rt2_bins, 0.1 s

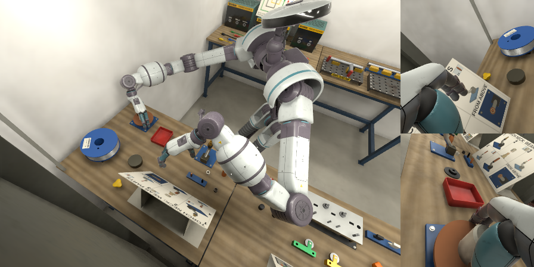R 782 -112 31, -2 4 -100, -30 95 5, 119, tips 20 -24 147, 30 133 152, 5 130 154. L 591 358 276, 2 1 -100, -99 -13 -2, 112, tips 22 8 153, 30 -124 155, 6 -124 154. Base. Camera 610 758 1000, -15 -58 -80, -98 17 6

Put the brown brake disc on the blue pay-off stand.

0 128 128 138 128 128 128 0 128 137 131 128 124 130 128 126 129 128 128 128 128 128 128 15 128 128 128 128 128 128 128 128 128 128 128 128
